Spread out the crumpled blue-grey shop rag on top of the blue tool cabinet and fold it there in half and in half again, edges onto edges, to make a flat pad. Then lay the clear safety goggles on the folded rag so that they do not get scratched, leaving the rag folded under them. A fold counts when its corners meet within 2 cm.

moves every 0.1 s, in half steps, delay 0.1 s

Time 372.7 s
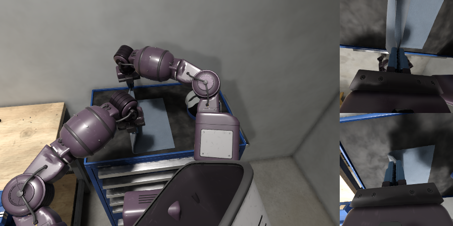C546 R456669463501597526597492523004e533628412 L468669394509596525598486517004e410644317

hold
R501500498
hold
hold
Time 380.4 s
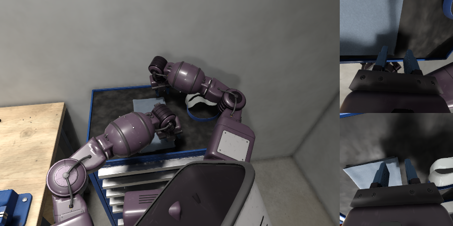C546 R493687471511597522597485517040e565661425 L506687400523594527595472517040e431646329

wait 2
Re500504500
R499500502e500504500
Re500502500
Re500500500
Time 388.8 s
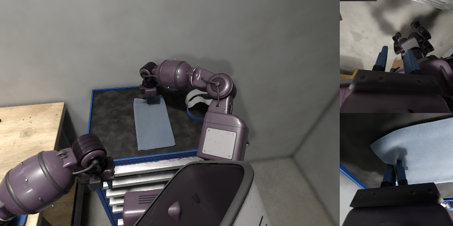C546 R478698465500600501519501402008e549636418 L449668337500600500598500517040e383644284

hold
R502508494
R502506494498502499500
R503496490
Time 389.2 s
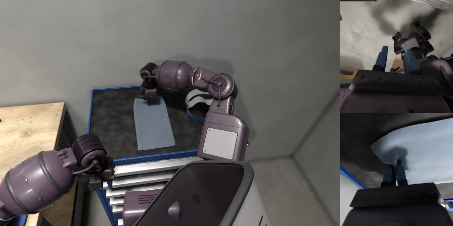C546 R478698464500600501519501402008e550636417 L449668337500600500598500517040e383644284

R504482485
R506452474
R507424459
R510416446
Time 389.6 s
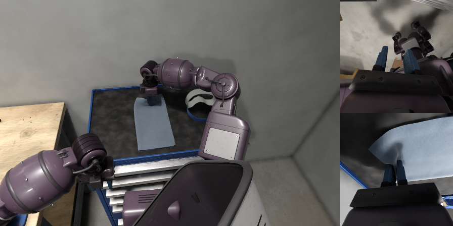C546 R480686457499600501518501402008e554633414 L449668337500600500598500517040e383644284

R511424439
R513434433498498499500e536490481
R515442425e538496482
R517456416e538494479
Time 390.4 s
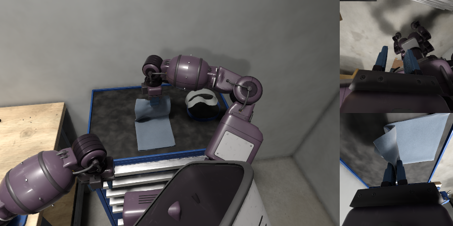C546 R485669432500600501519501402008e568631408 L449668337500600500598500517040e383644284

hold
hold
hold
hold
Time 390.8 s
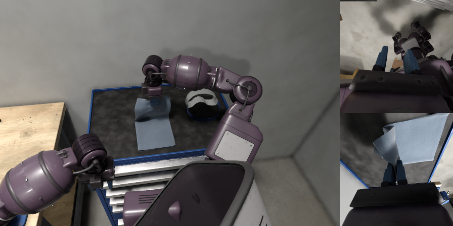C546 R485669432500600500519500402008e568631408 L449668337500600500598500517040e383644284

hold
hold
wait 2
R506504461
R513508420
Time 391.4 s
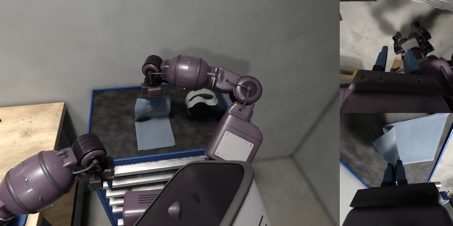C546 R485669431500600500518500402008e569631407 L449668337500600500598500517040e383644284

R518520409e533508485
R516538417e528522500
R513560430e522518502
R512568438e517506495
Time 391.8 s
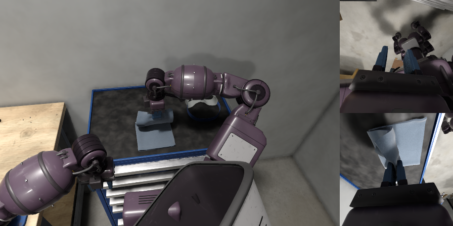C546 R488677411500600500519500402008e575633406 L449669337500600500598500517040e383644284

R513568446
R509566461
R503556477
R503540484
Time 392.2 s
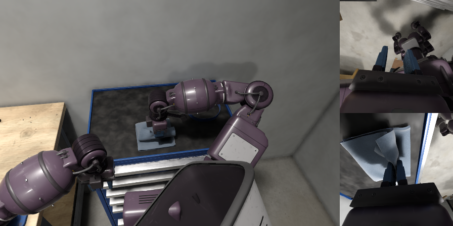C546 R490690403500600500519500402008e576634405 L449669337500600500598500517040e383644284

R502520491
hold
hold
hold
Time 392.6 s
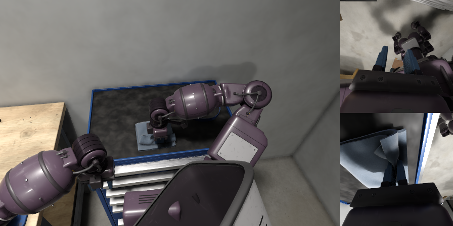C546 R491694401500600500519500402008e576634405 L449668337500600500598500517040e383644284

R499482507
R497462516
R493448528
R492440538
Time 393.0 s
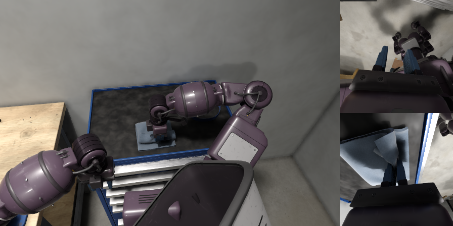C546 R490688404500600500519500402008e576634405 L449668337500600500598500517040e383644284

R490440546
R489444551
R487450557
R486458561
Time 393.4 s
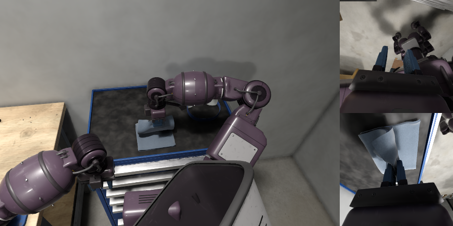C546 R488675414500600500519500402008e574634407 L449668337500600500598500517040e383644284

R487468564
R488478562
R489488555
R490496544
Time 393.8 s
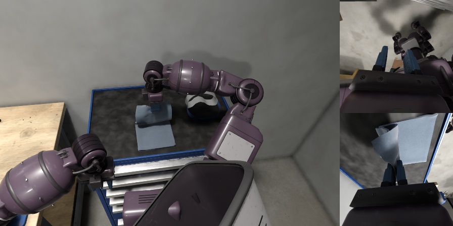C546 R485669429500600500518500402008e569636411 L449668337500600500598500517040e383644284

R498502509
R506506471
R511514445
R513526436
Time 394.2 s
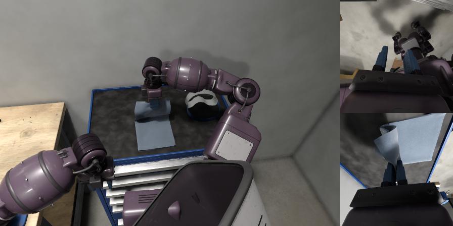C546 R485670427500600500518500402008e570636411 L449668337500600500598500517040e383644284

R513538436
R512546440
R512552448
R511558455
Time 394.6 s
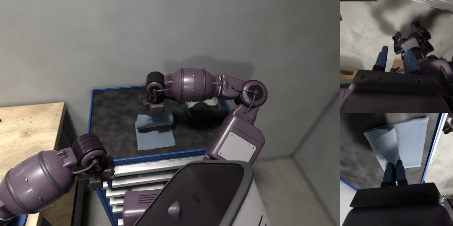C546 R488679413500600500518500402008e575635408 L449668337500600500598500517040e383644284

R508558462
R506554471500500500500
R504544480
R503530487
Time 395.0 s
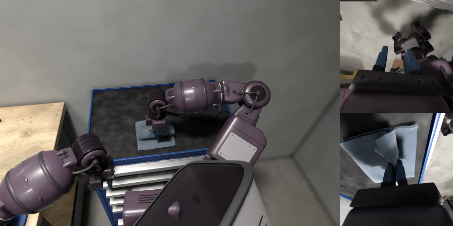C546 R490691406500600501519501402008e576635407 L449668337500600500598500517040e383644284

R502516494
hold
hold
R498480509
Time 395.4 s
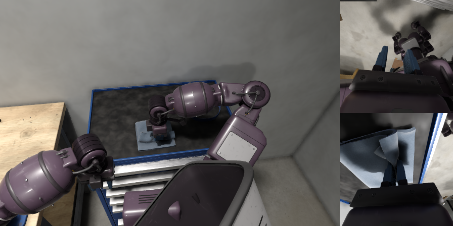C546 R490694405500600501519501402008e576635407 L449668337500600500598500517040e383644284

R495460519
R493442533
R492434545
R489436555
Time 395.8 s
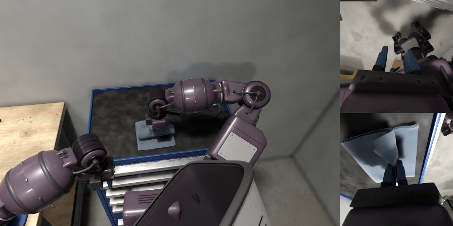C546 R489684410500600500518500402008e575635407 L449668337500600500598500517040e383644284

R487444564
R487456567
R487468567e475506518
R488480562
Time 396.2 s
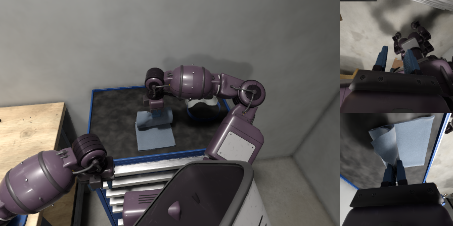C546 R486673424500600500518500402008e571637411 L449668337500600500598500517040e383644284

R489492548
R498502509
R507508467
R512520438
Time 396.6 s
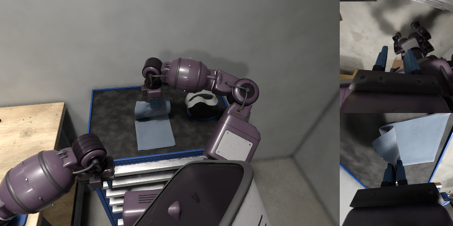C546 R485672430500600500518500402008e570638412 L449669337500600500598500517040e383644284

R515536427
R514552432
R514560439
R512562450
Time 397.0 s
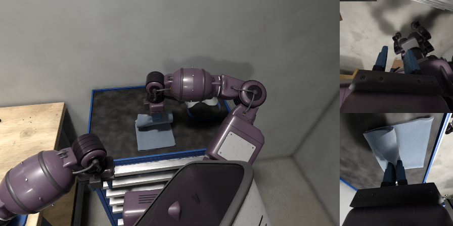C546 R488681415500600501518501402008e575636408 L449669337500600500598500517040e383644284

R509560461
R506550474
R503536484
R502518491
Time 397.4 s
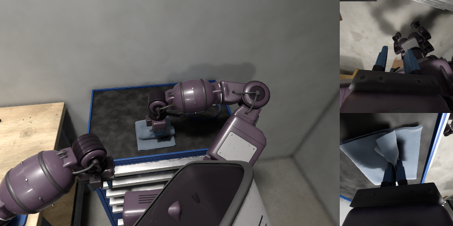C546 R490692408500600501519501402008e576636407 L449668337500600500598500517040e383644284

hold
hold
hold
hold
hold
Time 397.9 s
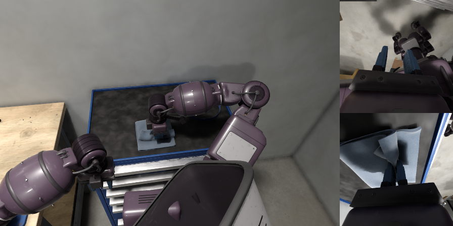C546 R490694407500600500519500402008e576636407 L449668337500600500598500517040e383644284

R500500500500500500532
R500498497
hold
R502496494
R505494478
R506490464
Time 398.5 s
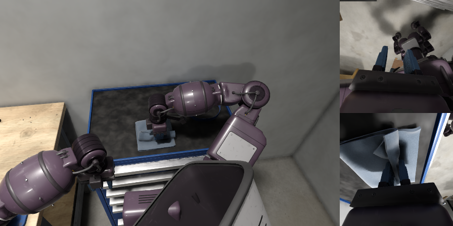C546 R490693405500600500519500402037e576635406 L449668337500600500598500517040e383644284

R508482462
R508474465
R505464475
R503462484
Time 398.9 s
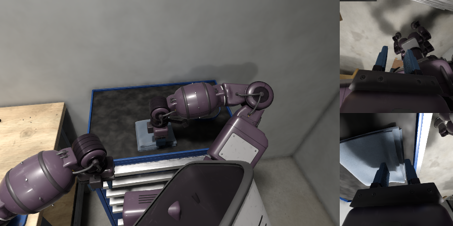C546 R492688398500600501519501402040e578633404 L449668337500600500598500517040e383644284

R502476494
R500492500
hold
hold
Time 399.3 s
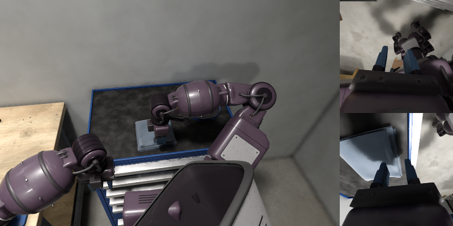C546 R492684396500600500519500402040e578633403 L449668337500600500598500517040e383644284

R513464519500500500538e513514500
R527432540500498500500e527520496
R539434560e534512481
R546452574
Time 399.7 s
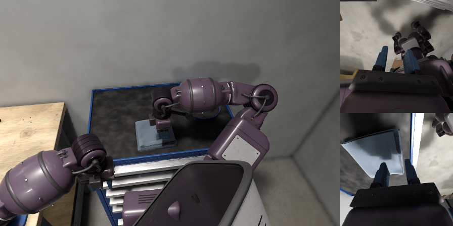C546 R496675402499600500519500402049e583636401 L449668337500600500598500517040e383644284

R552468581
R556476587501498498500
R557482588
R556488587500498500500
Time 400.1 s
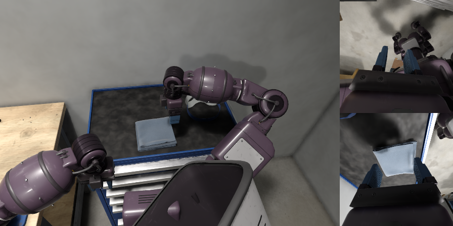C546 R507668420500600500520500402078e590636395 L449668337500600500598500517040e383644284

R557496588
R559498589
R557502588503498500500
R556506590
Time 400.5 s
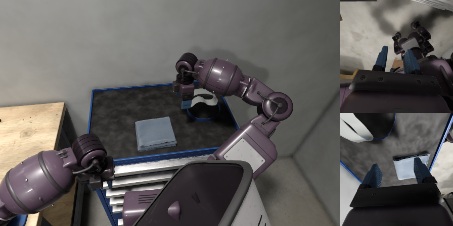C546 R520667439499600499520500402078e592637394 L449668337500600500598500517040e383644284

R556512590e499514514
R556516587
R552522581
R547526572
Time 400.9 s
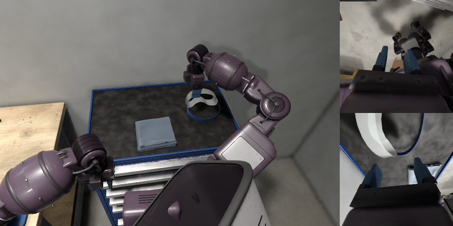C546 R532669457499600500521500402078e591640397 L449668337500600500598500517040e383644284

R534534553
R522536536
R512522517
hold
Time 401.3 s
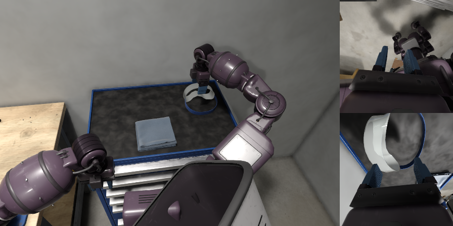C546 R539676468500600500521500402078e590641399 L449669337500600500598500517040e383644284

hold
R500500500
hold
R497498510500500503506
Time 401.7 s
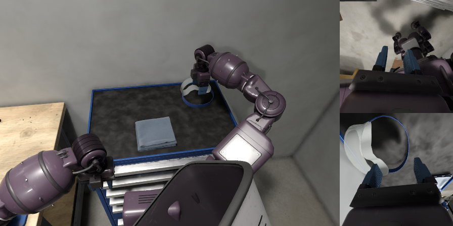C546 R539676468500600500521500402078e590641399 L449668337500600500598500517040e383644284

R491492536497502510500
R485488560496502517500
R480490569496504517500
R482494563497504516500
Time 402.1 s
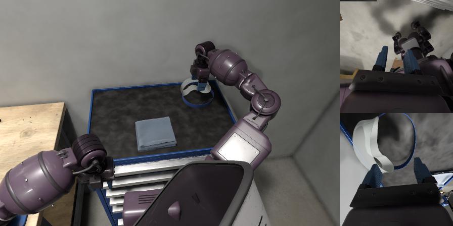C546 R537674477491600498520500402084e585645407 L449669337500600500598500517040e383644284

R487510551500502513500
R491530536500502510500
R495548519e498514509
R498554506e506508499
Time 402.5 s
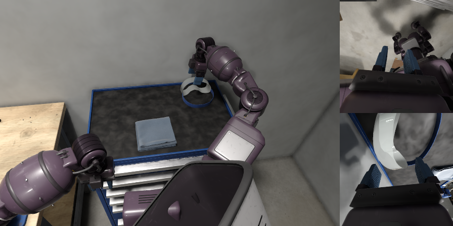C546 R534678487482598497518500402084e581649413 L449668337500600500598500517040e383644284

R500550500e508504496
R501538498
hold
R501504498
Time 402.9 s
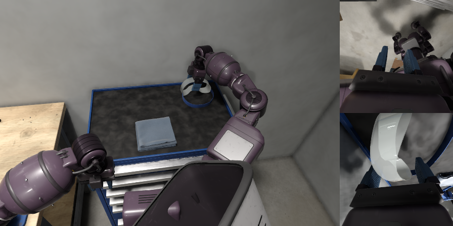C546 R534688487483598497518500402084e582650412 L449668337500600500598500517040e383644284

R500500500500500500460
R500500500500500500460
R500500500500500500460
hold
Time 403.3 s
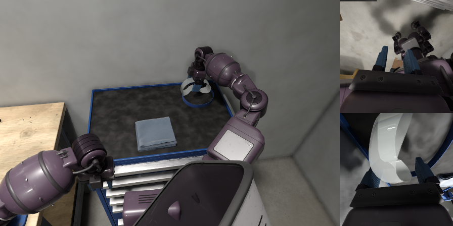C546 R534688487483598497518500402077e582650412 L449668337500600500598500517040e383644284

R500500500500500500466
hold
hold
hold
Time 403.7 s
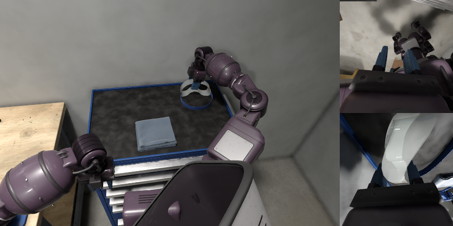C546 R534688487483598497518500402048e582650412 L449668337500600500598500517040e383644284

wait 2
R495478496
R489454486
R472440464
R456438443
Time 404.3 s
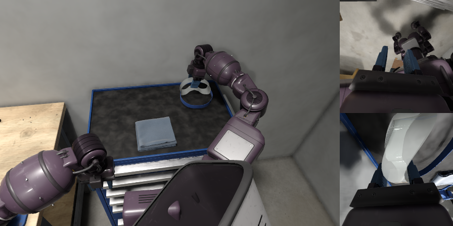C546 R532681484482598498518501402048e582648411 L449668337500600500598500517040e383644284

R444448429
R440460422498500499500e509492489
R436472420e505496494
R433478417e501496496
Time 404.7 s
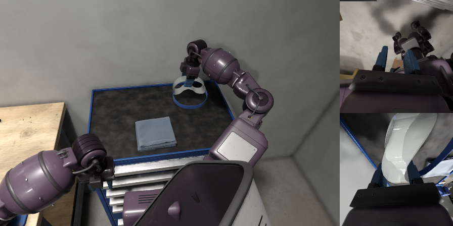C546 R520671469483599498518501402048e584646408 L449668337500600500598500517040e383644284

R432486416e498498499
R432490416
R435496416
R435504416
